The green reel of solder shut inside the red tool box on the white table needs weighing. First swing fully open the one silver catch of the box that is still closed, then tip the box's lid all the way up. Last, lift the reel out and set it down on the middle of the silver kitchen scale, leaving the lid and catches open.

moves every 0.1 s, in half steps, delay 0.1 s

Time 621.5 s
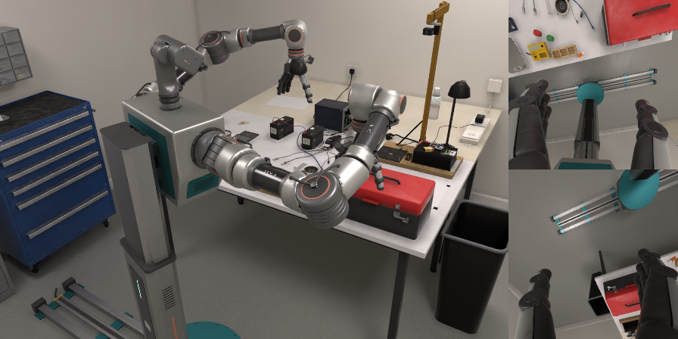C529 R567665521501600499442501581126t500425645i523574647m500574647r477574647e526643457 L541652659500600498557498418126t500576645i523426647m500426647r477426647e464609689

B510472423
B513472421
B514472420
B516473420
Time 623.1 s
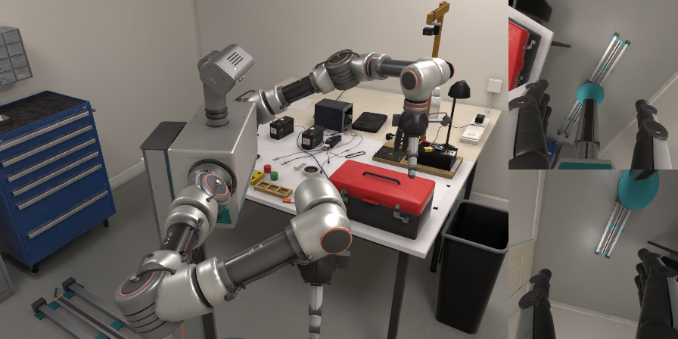C529 R519665407500600499517501598126t500425645i523574647m500574647r477574647e445643392 L599652523499600499481498402126t500576645i523426647m500426647r477426647e567609599

B503499490
hold
hold
hold
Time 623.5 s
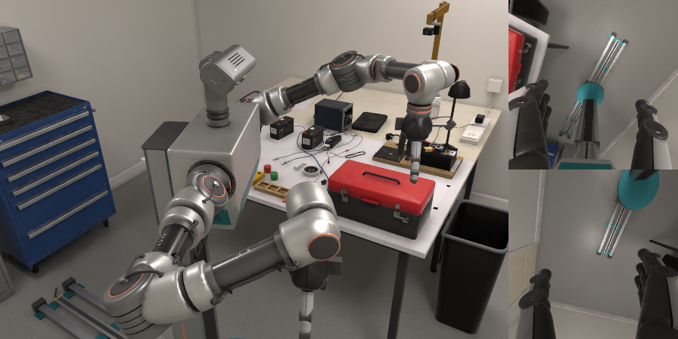C529 R517665406500600499519501598126t500425645i523574647m500574647r477574647e443643391 L599652520499600499480498402126t500576645i523426647m500426647r477426647e568609597

hold
hold
hold
hold
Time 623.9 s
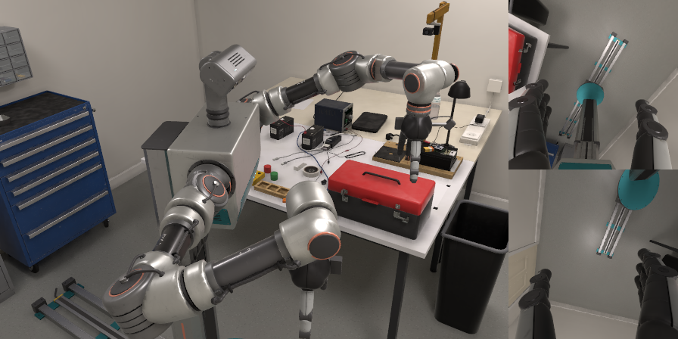C529 R517665406500600499519501598126t500425645i523574647m500574647r477574647e443643391 L599652520499600499480498402126t500576645i523426647m500426647r477426647e568609597

hold
hold
hold
L497506507502500499500
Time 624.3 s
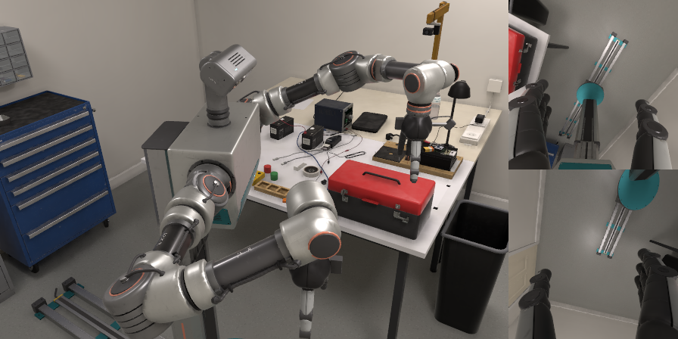C529 R517665406500600499519501598126t500425645i523574647m500574647r477574647e443643391 L599652520499600498480498402126t500576645i523426647m500426647r477426647e568609597

L496514519503502498500
L494526538506504498500
L491536554509504496500
L492546571511506495500
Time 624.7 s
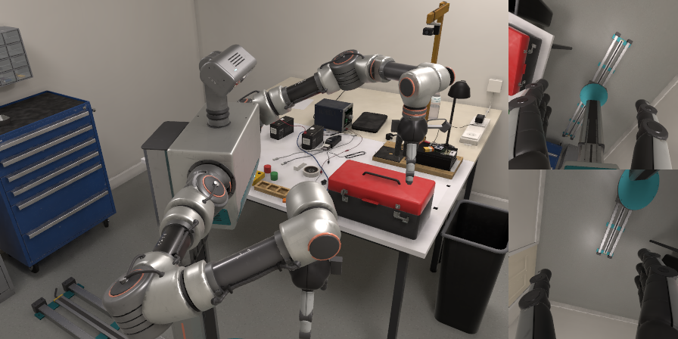C529 R517665406500600499519501598126t500425645i523574647m500574647r477574647e443643391 L598657528502600503478503403126t500576645i523426647m500426647r477426647e570610604

L492554581514508495500
L490560584517508496500
L489562583515506494500
L491560579515506494500
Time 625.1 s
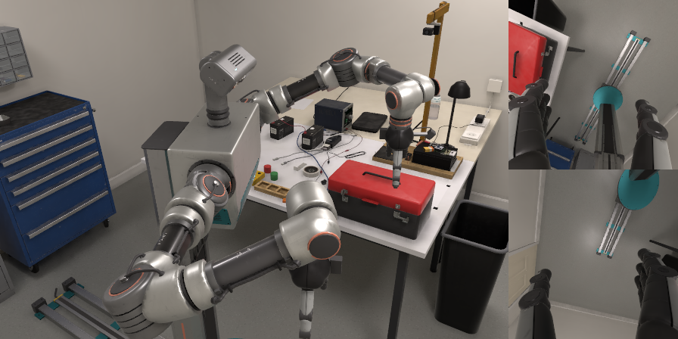C529 R517665406500600499519501598126t500425645i523574647m500574647r477574647e443643391 L596670547507599513473515405126t500576645i523426647m500426647r477426647e571613619

L492558578517508496500e496508551
L492556578514508495500
L491556579514506495500
L487558581515506494500
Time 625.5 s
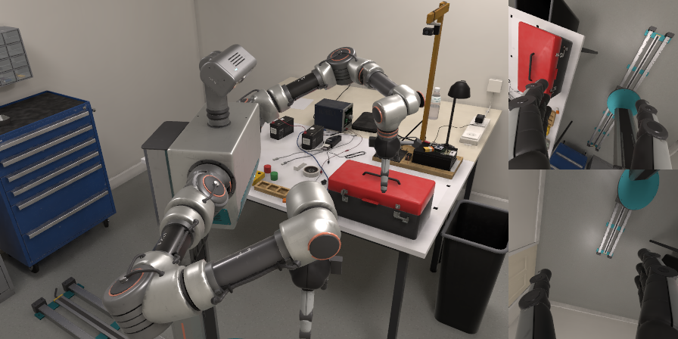C529 R517665406500600499519501598126t500425645i523574647m500574647r477574647e443643391 L594683565512596523468526409126t500576645i523426647m500426647r477426647e570615631

L486556582515506494500
L485554581515508494500
L487554581515508494500e489512541
L489556580515506494500e488512540
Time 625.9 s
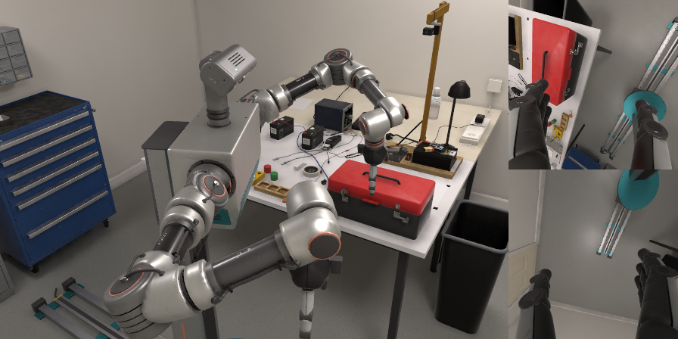C529 R517665406500600499519501598126t500425645i523574647m500574647r477574647e443642391 L592696583519592533465538414126t500576645i523426647m500426647r477426647e568619642

L487558581515506494500
L485558581515508494500
L484556579515508494500
L486558579515506494500
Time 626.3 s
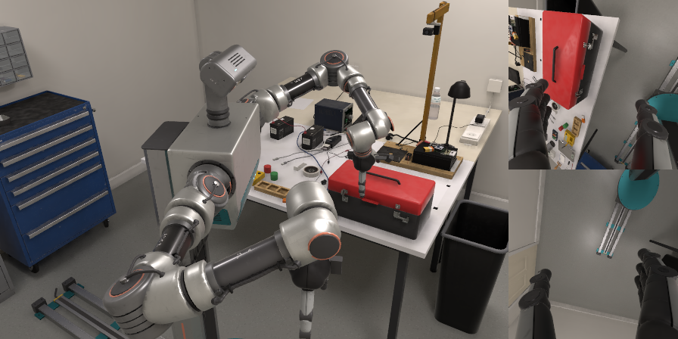C529 R517665406500600499519501598126t500425645i523574647m500574647r477574647e443643391 L589709602525587542462549422126t500576645i523426647m500426647r477426647e565624652

L488560578515506494500
L488558578515506494500e488544542
L490556582515508494500e483546546
L494558584515508494500e478548549
